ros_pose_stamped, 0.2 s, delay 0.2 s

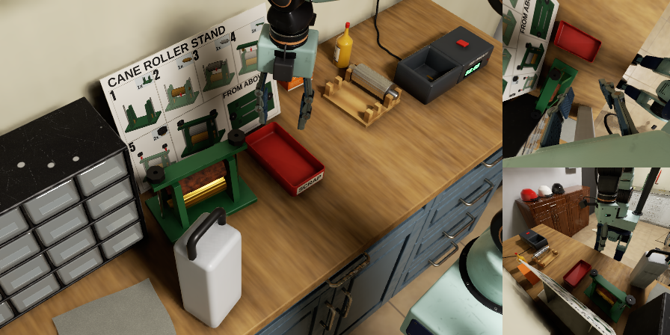R 495 46 1106, -1 0 -100, -81 -58 1, 61. Base. Camera -9 615 1876, 45 -44 -77, -68 -73 1
pose: {position: {x: 0.4951, y: 0.0462, z: 1.1056}, orientation: {x: 0.889, y: -0.458, z: -0.002, w: 0.002}}
gripper: {position: 0.0607}
base: {forward: 0.0000, left: 0.0000, turn_left: 0.000}

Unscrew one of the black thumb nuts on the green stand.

pose: {position: {x: 0.5160, y: 0.0536, z: 1.0936}, orientation: {x: 0.812, y: -0.583, z: 0.002, w: 0.000}}
